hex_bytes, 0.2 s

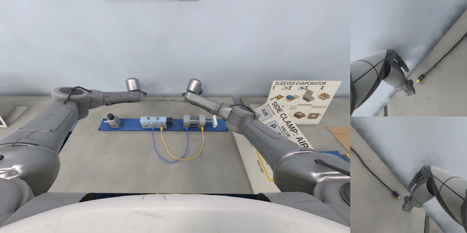R 193 653 678, 43 91 -1, 3 0 100, 14, tips 16 29 122, 18 72 124, 6 47 80, -11 43 71. L -328 653 689, -42 91 0, -1 0 -100, 14, tips 16 -29 122, 18 -72 123, 7 -47 80, -11 -44 71. Base. Head 0 53. Camera 713, 0 80 59, 100 0 0

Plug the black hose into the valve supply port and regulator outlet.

8707FF8EC7E780C7C5DC98008008008008008008008008008008008008717FC8E480E804828DD0800800800800800800800800800800800800800800800800800
